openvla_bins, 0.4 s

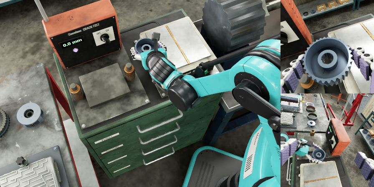R 186 -340 744, -85 27 45, -7 -91 41, 116. L 23 -178 1055, -18 -43 88, 97 -25 8, 88. Camera 1007, -5 -47 -88

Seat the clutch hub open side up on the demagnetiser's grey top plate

128 128 128 128 128 128 255 188 104 145 127 129 130 171
